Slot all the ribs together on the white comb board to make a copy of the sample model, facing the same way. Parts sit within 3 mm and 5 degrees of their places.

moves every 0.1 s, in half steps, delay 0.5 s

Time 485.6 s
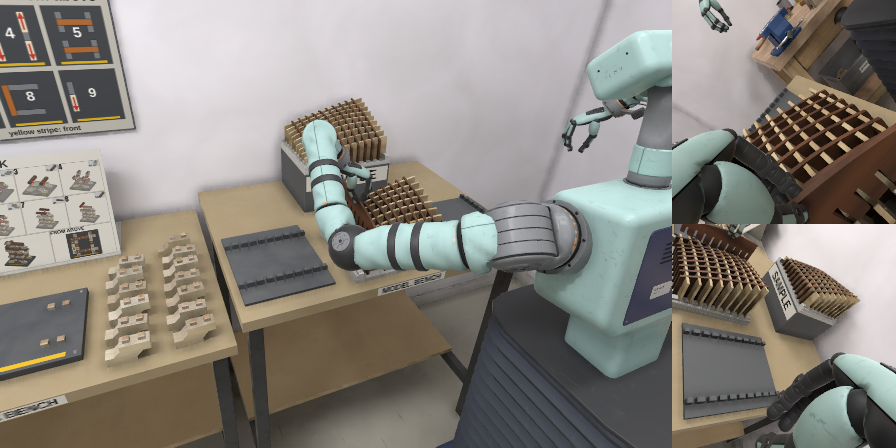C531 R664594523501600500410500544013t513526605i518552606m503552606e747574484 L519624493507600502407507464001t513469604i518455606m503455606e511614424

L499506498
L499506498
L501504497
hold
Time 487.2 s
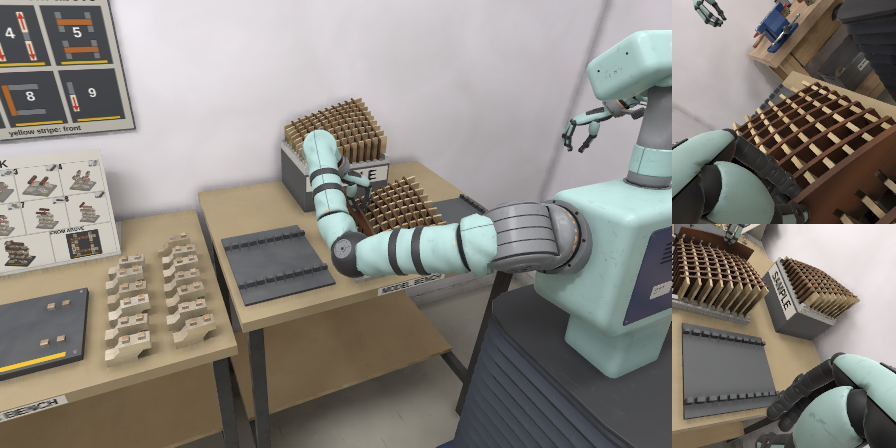C531 R664594523501600500410501544013t513526605i518552606m503552606e747574484 L519629493507600502407507464001t513469604i518455606m503455606e512617423

L501504497
L501504497
L501504497500498500500
L502506499
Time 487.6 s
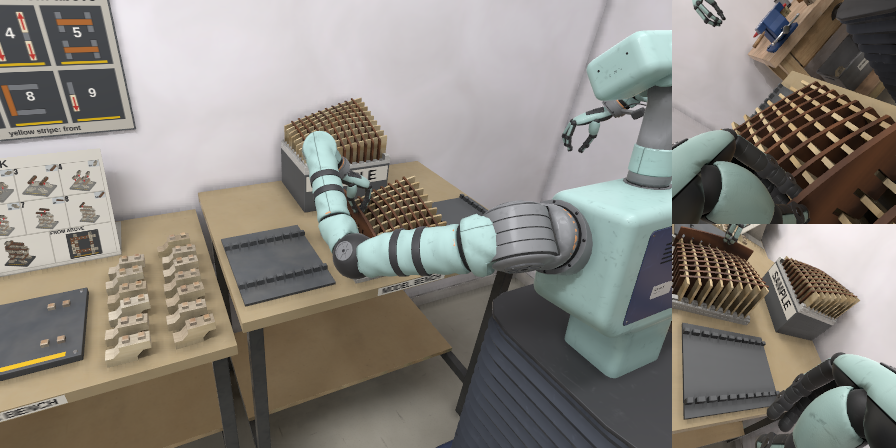C531 R664594523501600500410501544013t513526605i518552606m503552606e747574484 L519630492507600502407507464001t513469604i518455606m503455606e513619424

L502506499
L502506499
L499506498
L499506498
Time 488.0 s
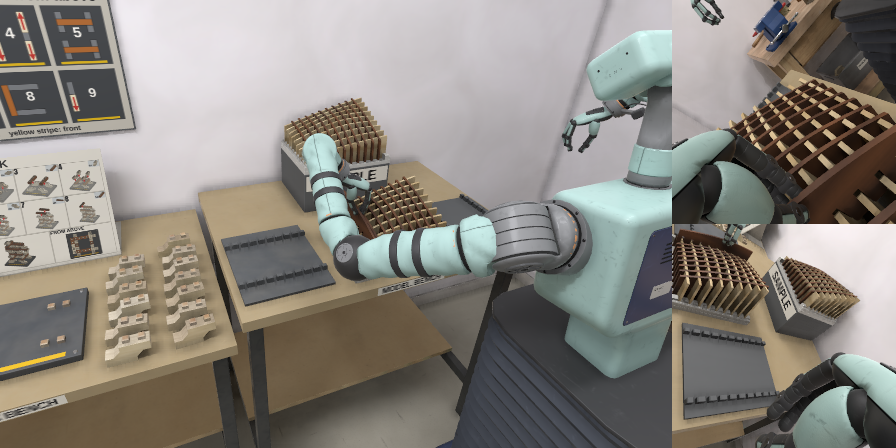C531 R664594523501600500410501544013t513526605i518552606m503552606e747574484 L519631492507600502407507464001t513469604i518455606m503455606e514620423

L501506497
hold
L501498497
hold
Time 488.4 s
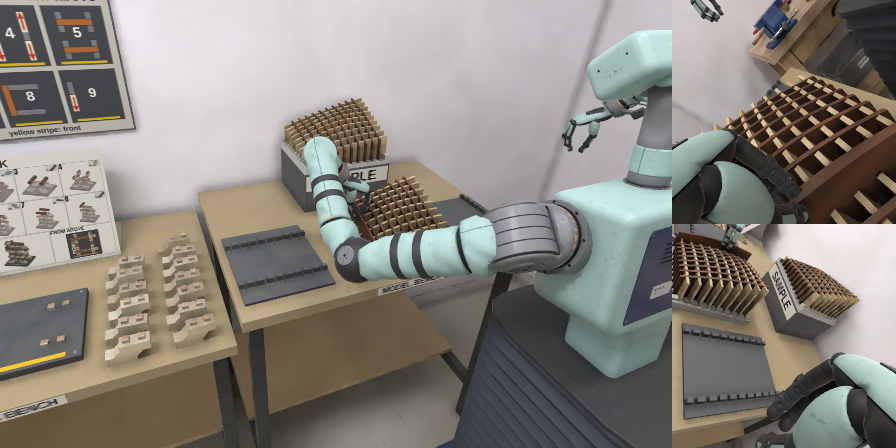C531 R664594523501600500410500544013t513526605i518552606m503552606e747574484 L519634493507600502407507463001t513469604i518455606m503455606e514621423

hold
Lt500494499i500504499m500503499
Lt501500500i500501500m500501500
Lt500501500i500499500m500499500
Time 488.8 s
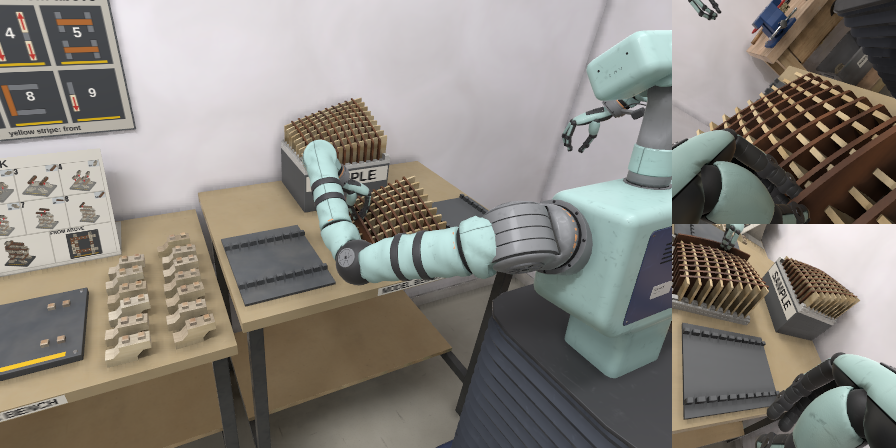C531 R664594523501600500410500544013t513526605i518552606m503552606e747574484 L519635493507600502407507463001t513469604i518455606m503455606e515622423

Lt500501500i500498500m500498500
Lt500502499i500497499m500497499
Lt500502500i500497500m500497500
Lt500503500i500495500m500495500
Lt500501500m500496500
hold
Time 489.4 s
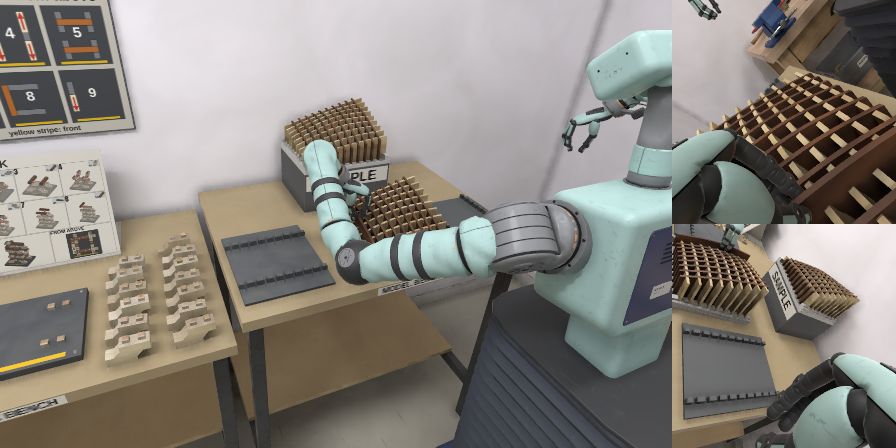C531 R664594523501600500410501544013t513526605i518552606m503552606e747574484 L519635493507600502407507463004t513471605i518454606m503454606e515622423

hold
hold
hold
Li500501500
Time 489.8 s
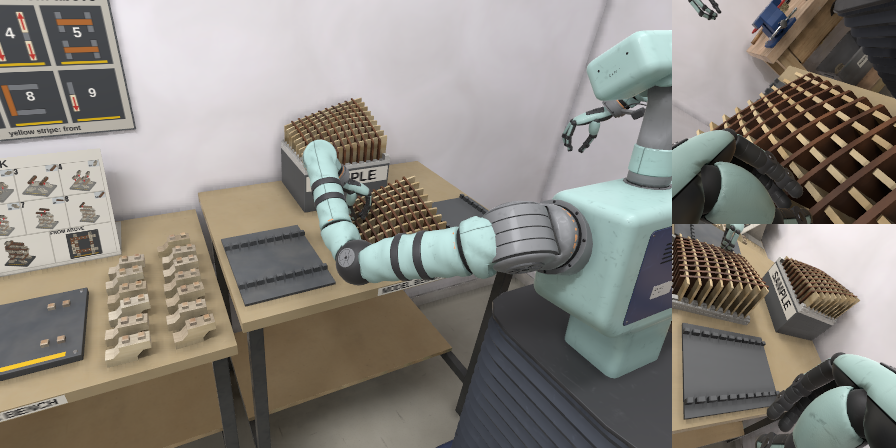C531 R664594523501600500410500544013t513526605i518552606m503552606e747574484 L519635493507600502407507463010t513473605i518450606m503450606e515622423

L501494497
hold
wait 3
L502490499
L502480499
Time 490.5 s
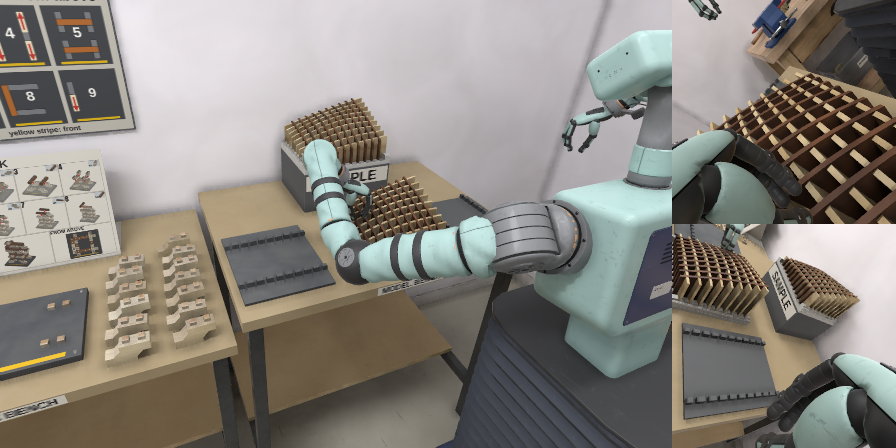C531 R664594523501600500410500544013t513526605i518552606m503552606e747574484 L519635493507600502407507463011t513473604i518449606m503448605e515622423

L501470497
L500462496502500499500
L500452496
L501446495
L501464495
hold
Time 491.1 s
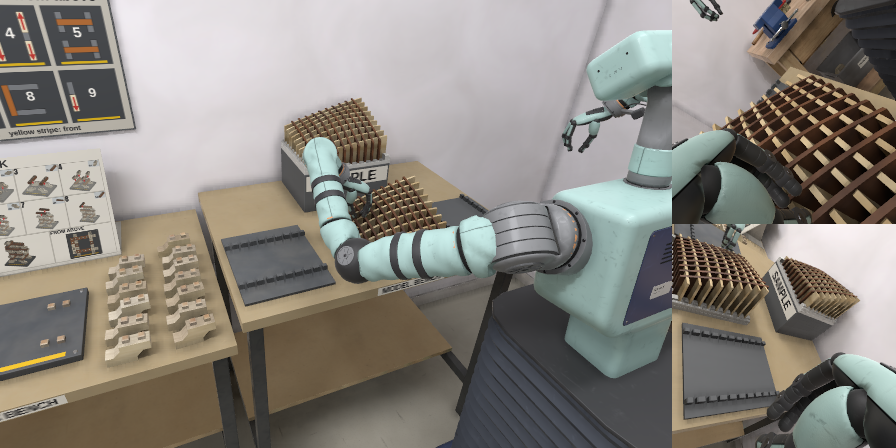C531 R664594523501600500410501544013t513526605i518552606m503552606e747574484 L519633493507600502407507463011t513473604i518449606m503448605e514621423

hold
hold
hold
Rt500498500i500501500m500502500 L488478475499492503500t499503500i500498500m500498500
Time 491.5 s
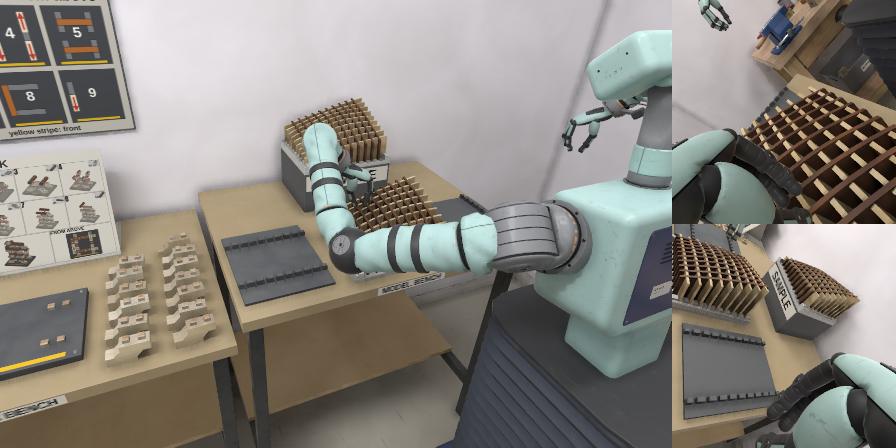C531 R664594523501600500410501544013t513526605i518552606m503552606e747574484 L519623492507600503407508463011t513473604i518449606m503448605e511614423

Rt500493500i500507500m500507500 L475462452499486503500t499508500i500492500m500493500e480486461
Rt500487500i500513500m500513500 L467462438498484501500t500513500i500487500m500487500
Rt500483500i500517500m500516500 L463472431498482501500t500517500i500483500m500483500
Rt500482500i500518500m500518500 L465478430498480501500t500519500i500482500m500482500
Rt500481499i500518499m500518499 L467480431497480502500t500519500i500481500m500482500
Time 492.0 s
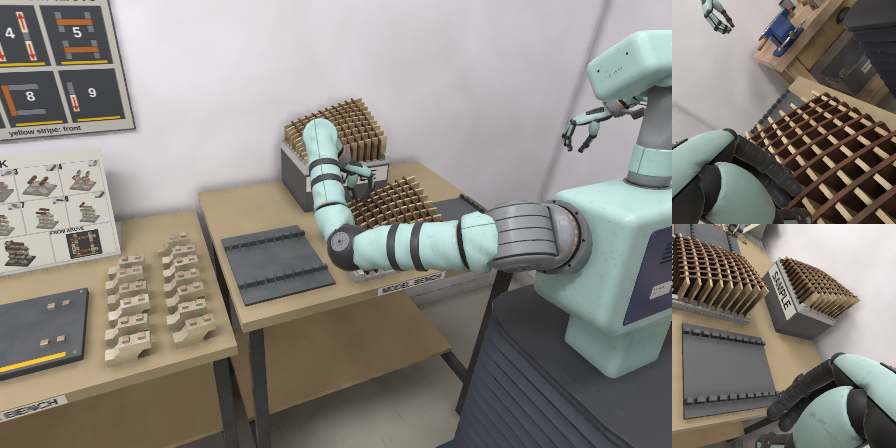C531 R664594523501600500410501544013t513526605i518552606m503552606e747574484 L519622492507600503407508463011t513473604i518449606m503448605e510613423

Rt500481499i500518499m500519500 L467478431497480502500t500519499i500481499m500482500e490488434
Rt500484498i500514498m500515499 L467478431497480502500t500515498i500485498m500485499
Rm500510500 L465478430497480502500
Rt500496499i500503499 L464478433497482502500
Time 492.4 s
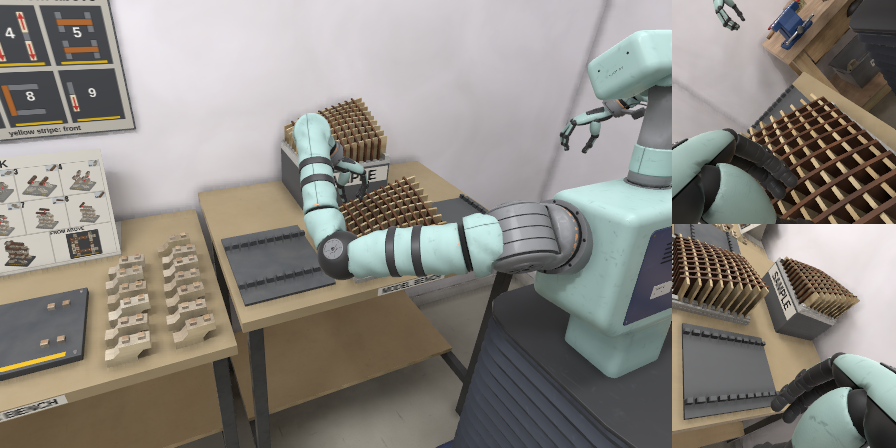C531 R664594522500600500410500544035t513516605i518563606m503563606e747574484 L512615480505600503412506452034t513484605i518437606m503437606e505610410

L469482442497484502500m500498500
L475486448498486501500e502492460
L481486458498488501500
L483488466498490501500
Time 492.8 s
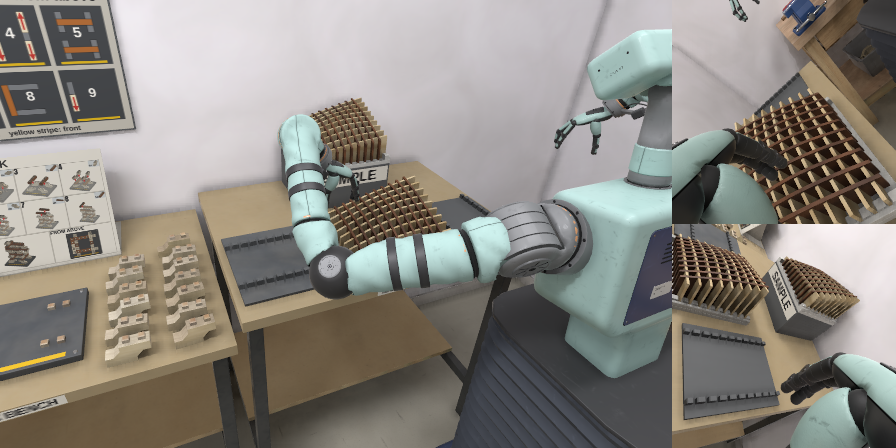C531 R664594523500600500410500544080t513493604i518586605m503585606e747574484 L504611465503600502421503439079t513506604i518414605m503415606e503608395

L488490475498494501500
L494492481498496501500
hold
hold
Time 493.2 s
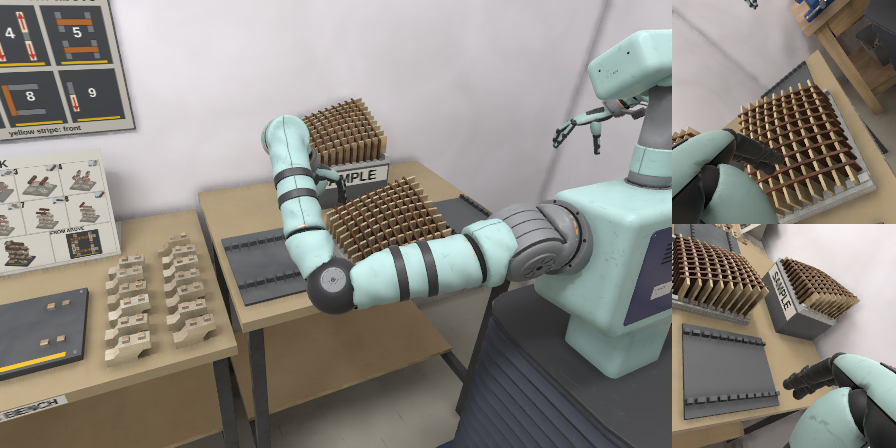C531 R664594522500600500410500544081t512489603i518589604m503590605e747574484 L497607452501600501430502429080t512510603i518411604m503410605e503604382

hold
L501498497
hold
hold
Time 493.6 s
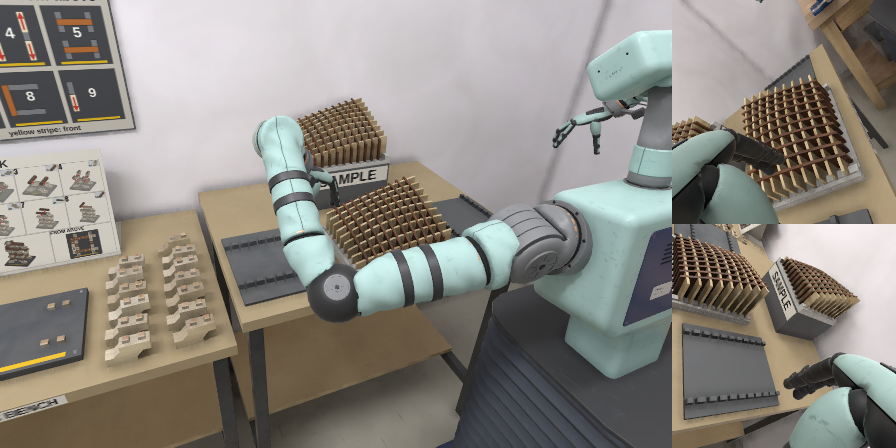C531 R664594522501600500410501544081t512489603i518589604m503590605e747574484 L494606446501600500434501425080t512510603i518411604m503410605e503603377

hold
hold
hold
hold
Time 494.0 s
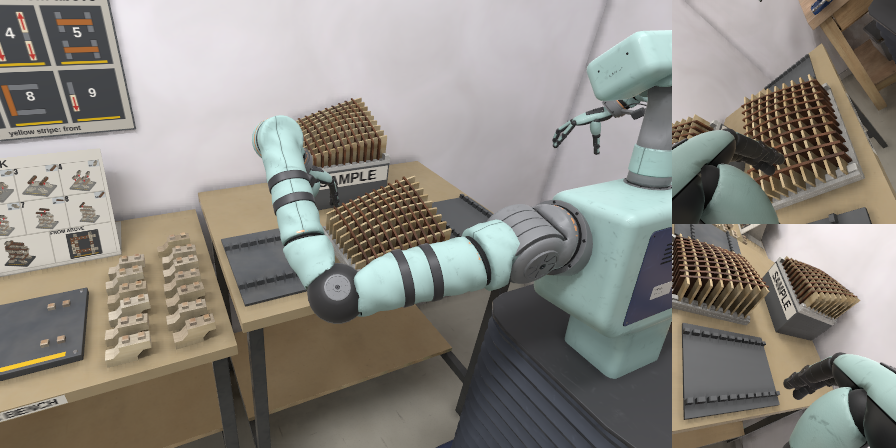C531 R664594523501600500410501544081t512489603i518589604m503590605e747574484 L494606446501600500434500425080t512510603i518411604m503410605e503603377

hold
hold
hold
hold
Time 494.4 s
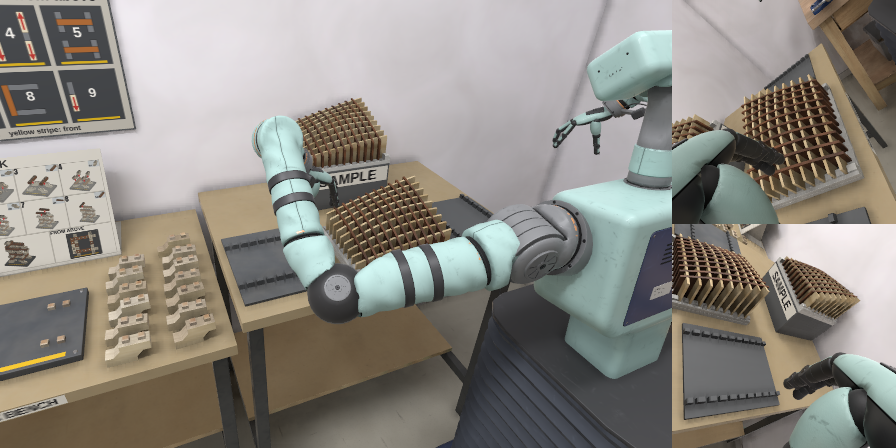C531 R664594522501600500410501544081t512489603i518589604m503590605e747574484 L494606446501600500434500425080t512510603i518411604m503410605e503603377

hold
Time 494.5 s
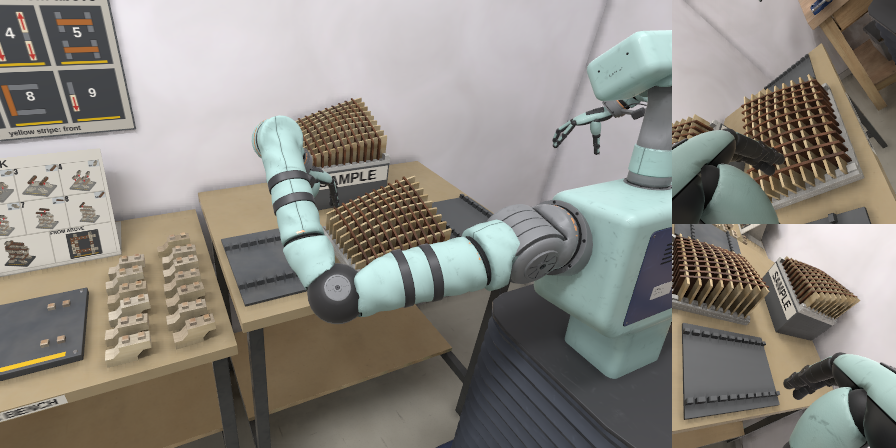C531 R664594522501600500410501544081t512489603i518589604m503590605e747574484 L494606446501600500434500425080t512510603i518411604m503410605e503603377

hold
hold
hold
hold
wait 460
done
